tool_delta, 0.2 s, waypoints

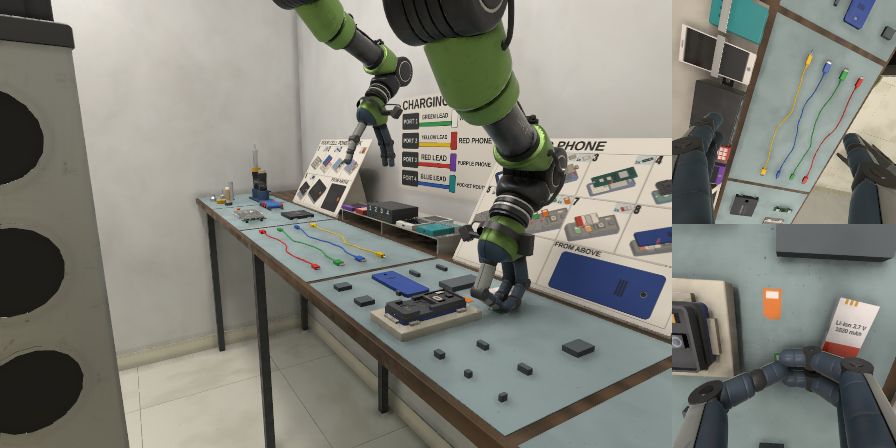R 253 280 612, -2 100 -1, 82 2 58, 0, tips 0 -5 128, 12 4 130, -12 4 130. L 83 62 1046, -7 100 -7, -73 -10 -67, 126, tips 0 75 145, 12 -74 147, -12 -74 147. Base. Camera 280, 0 21 98, 100 2 0

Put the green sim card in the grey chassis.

R500500497t500501499i500499499m500499499 L500500500500500500500 B500500500
